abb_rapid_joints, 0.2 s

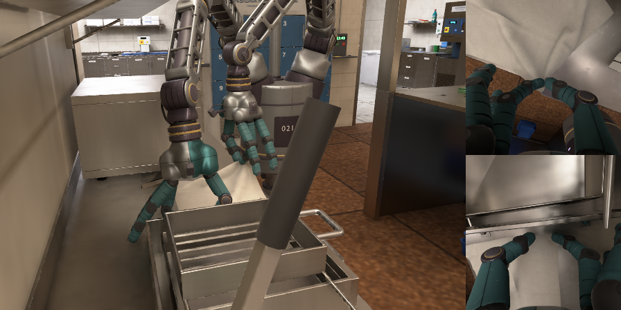R joints 19 52 -16 78 8 32 62, 785 -544 31, 22 6 -97, -12 -99 -9, 39, tips 0 -35 232, 37 163 207, 0 33 234, -37 164 206. L joints -40 63 12 95 -39 44 102, 477 -331 103, 3 1 -100, -93 -38 -3, 0, tips 0 18 230, 37 -124 232, 0 -9 232, -37 -124 232. Torso joints 232. Camera 1651 -696 525, -91 26 -32, 28 96 -1
T_ROB_R: MoveAbsJ [19.5,51.7,-16.2,77.6,7.8,32.4,61.9], vmax, fine, tool0;
T_ROB_R: g_MoveTo 39.5;
T_ROB_R: Set_thumb [0.0,-35.0,231.6];
T_ROB_R: Set_index [36.8,163.5,206.8];
T_ROB_R: Set_middle [0.0,32.8,234.0];
T_ROB_R: Set_ring [-36.8,163.8,206.3];
T_ROB_L: MoveAbsJ [-39.5,62.5,12.2,95.5,-39.4,44.4,102.1], vmax, fine, tool0;
T_ROB_L: g_MoveTo 0.0;
T_ROB_L: Set_thumb [0.0,18.0,230.3];
T_ROB_L: Set_index [36.8,-124.1,232.4];
T_ROB_L: Set_middle [0.0,-9.0,231.5];
T_ROB_L: Set_ring [-36.8,-124.1,232.2];
Set_torso [232.5];

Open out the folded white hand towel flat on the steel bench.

T_ROB_R: MoveAbsJ [19.8,51.9,-15.9,77.4,7.9,32.5,61.6], vmax, fine, tool0;
T_ROB_R: g_MoveTo 45.5;
T_ROB_R: Set_thumb [0.0,-35.6,231.6];
T_ROB_R: Set_index [36.9,163.7,206.6];
T_ROB_R: Set_middle [0.0,38.6,236.1];
T_ROB_L: MoveAbsJ [-39.5,62.6,12.3,95.4,-39.4,44.6,101.9], vmax, fine, tool0;
T_ROB_L: Set_thumb [0.0,4.1,224.8];
T_ROB_L: Set_index [36.9,-124.2,232.3];
T_ROB_L: Set_middle [0.0,11.1,222.0];
T_ROB_L: Set_ring [-36.9,-124.0,232.3];
